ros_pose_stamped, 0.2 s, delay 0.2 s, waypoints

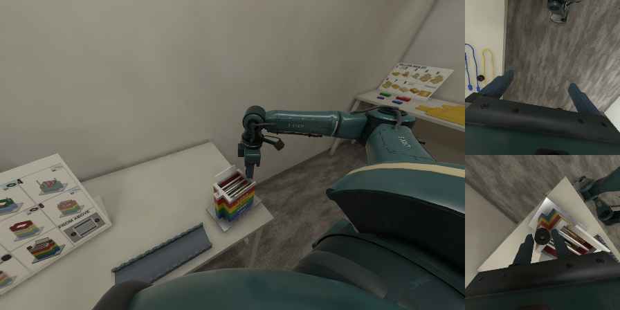R 409 -314 164, 0 0 -100, -83 55 0, 37. L 131 459 227, 0 0 -100, -100 0 0, 110. Base. Head -32 40. Camera 101 -45 577, 65 -41 -64, -53 -85 0
right_pose: {position: {x: 0.4089, y: -0.3138, z: 0.1635}, orientation: {x: -0.472, y: 0.881, z: 0.000, w: 0.001}}
right_gripper: {position: 0.0372}
left_pose: {position: {x: 0.1314, y: 0.4589, z: 0.2273}, orientation: {x: -0.706, y: 0.709, z: 0.000, w: 0.001}}
left_gripper: {position: 0.1100}
base: {forward: 0.0000, left: 0.0000, turn_left: 0.000}
head: {pan: -0.563, tilt: 0.698}

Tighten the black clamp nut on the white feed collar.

right_pose: {position: {x: 0.4085, y: -0.3136, z: 0.1640}, orientation: {x: -0.631, y: 0.776, z: 0.000, w: 0.001}}
left_pose: {position: {x: 0.1314, y: 0.4589, z: 0.2272}, orientation: {x: -0.702, y: 0.712, z: -0.002, w: 0.000}}
base: {forward: 0.0000, left: 0.0001, turn_left: 0.000}
